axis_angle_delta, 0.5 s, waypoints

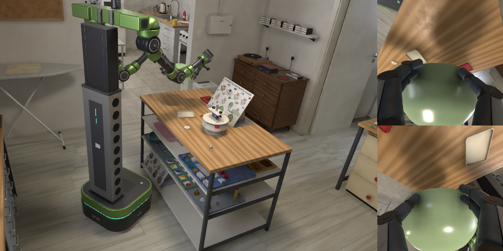R 690 -233 283, -19 38 -90, -89 -45 0, 77, tips 0 -48 145, 12 44 147, -12 47 147. L 615 -8 280, 9 -41 -91, 97 23 0, 74, tips 0 45 145, 12 -41 147, -12 -51 146. Base. Camera -1436 -1426 1093, 77 43 -47, 53 -85 9

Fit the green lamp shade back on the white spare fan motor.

right position: 0.3 0.5 -0.1; rotation: 0.75 -0.50 0.44 0.8; gripper: 5.9; thumb: 0.0 1.1 0.0; index: 0.0 0.0 0.0; middle: 0.0 -3.0 -0.4
left position: 0.5 -1.2 0.1; rotation: -0.75 -0.39 -0.53 1.3; gripper: 6.0; thumb: 0.0 -0.4 0.0; index: 0.0 -0.1 0.0; middle: 0.0 0.6 0.0
base: 0.0 0.0 0.1
